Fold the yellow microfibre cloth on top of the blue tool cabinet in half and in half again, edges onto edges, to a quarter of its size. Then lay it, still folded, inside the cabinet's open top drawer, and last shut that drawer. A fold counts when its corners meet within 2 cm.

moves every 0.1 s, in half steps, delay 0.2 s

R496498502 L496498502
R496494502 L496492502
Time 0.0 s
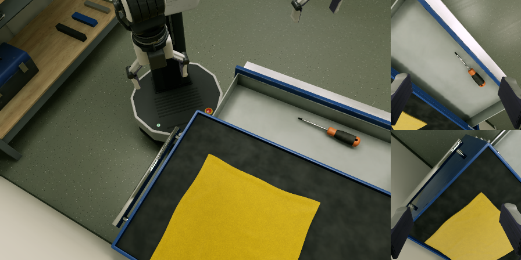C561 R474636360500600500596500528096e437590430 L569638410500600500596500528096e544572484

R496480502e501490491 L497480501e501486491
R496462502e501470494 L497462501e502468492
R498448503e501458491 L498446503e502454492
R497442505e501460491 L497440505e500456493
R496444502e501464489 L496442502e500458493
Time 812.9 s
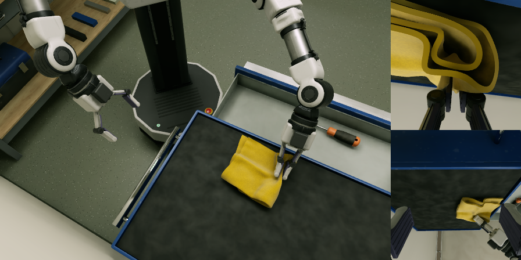C561 R448662346550583476543500590096e403569421 L547690322469572438593508463007e542630430

hold
hold
R520504502500500500496
R543512502498500499488
R569520500499500497500
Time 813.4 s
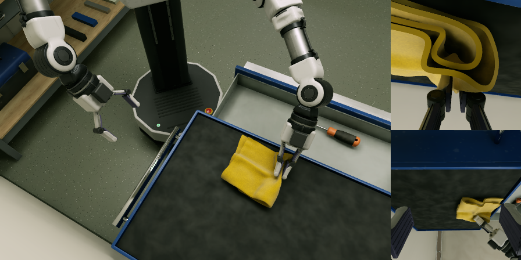C561 R448662346550583476543500590096e403569421 L547690322469572438593508463007e542629430

R582522498499502497490
R589524498499502497500
R591524499498500496492 L499498506
R589524498498500496500
R587524497498500496491
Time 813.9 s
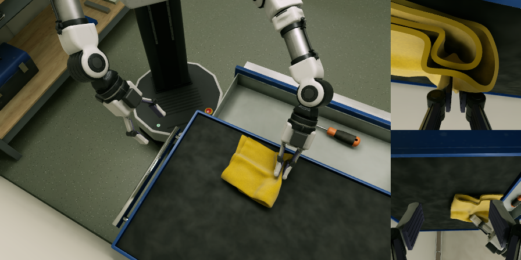C561 R466667345551583475544500590073e418573420 L547690322469572438593508463007e542629430

R588524495498502496500
R587526492499502495493
R585526489
R580524486499502497494
R574524483
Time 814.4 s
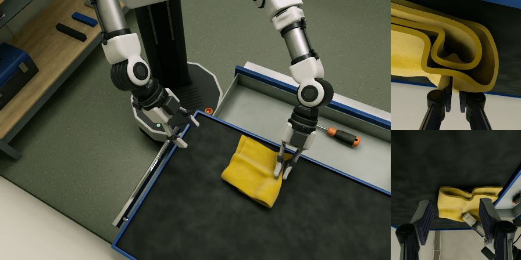C561 R488674344552581474545500589054e436583420 L547690322469572438593508463007e542629430

R572526479498502496493
R571526476498502496500
R569526475498504496493
R567526476
R558526480498504496500
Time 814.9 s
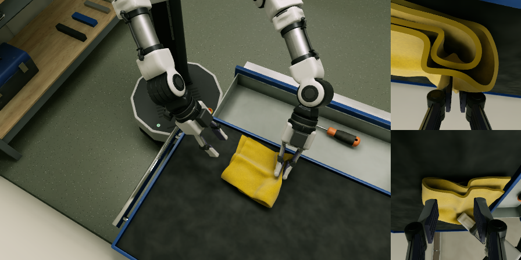C561 R507681338552581473546500589039e446597416 L547690322469572438593508463007e542629430

R546526485
R529524489
R517526494
R509528496
R505526499
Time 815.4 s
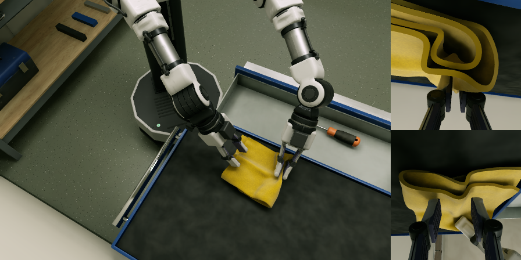C561 R520688334553580472548500588036e451613412 L547690322469572438593508463007e542629430

R503516499
R499506502
hold
hold
R498500503500500500490 L496498507
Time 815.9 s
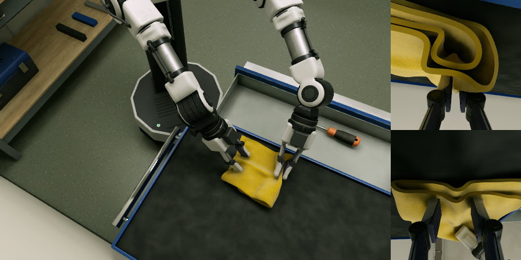C561 R521692333553580471548500588036e452620411 L547690322469572438593508463007e542629430

R498500503500500500490
R497500505500500500490
hold
R495498504500500500490
R495498504500500500505
